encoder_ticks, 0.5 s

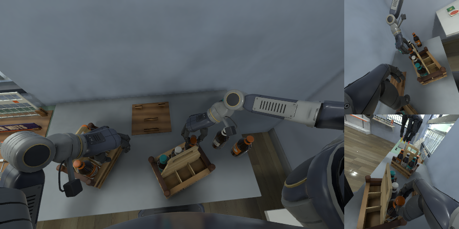R joints 58 69 -121 95 111 -45 -55, 334 -116 217, -27 7 -96, 17 98 3, 19, tips 15 29 124, 23 63 125, 5 63 125, -10 43 56, -22 41 51. L joints -61 -31 64 138 55 -90 -34, 273 152 333, 0 0 -100, -53 85 0, 42, tips 15 -18 124, 24 -75 125, 6 -75 125, -10 -41 66, -21 -40 60. Torso joints 831. Base. Head -6 60. Camera 99 -7 855, 49 -5 -87, -10 -99 0
2709,2838,675,3127,3307,1535,1424,19,15,29,124,23,63,125,5,63,125,-10,43,56,-22,41,51,1349,1692,2781,3622,2677,1029,1660,42,15,-18,124,24,-75,125,6,-75,125,-10,-41,66,-21,-40,60,831,0,0,2048,1983,2732

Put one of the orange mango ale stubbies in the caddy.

2707,2817,668,3106,3299,1539,1410,4,17,52,116,22,51,121,6,52,121,-10,42,56,-21,41,51,1351,1691,2779,3622,2677,1030,1660,42,16,-18,124,24,-76,126,6,-75,125,-10,-41,65,-21,-40,60,831,0,0,2048,1982,2732
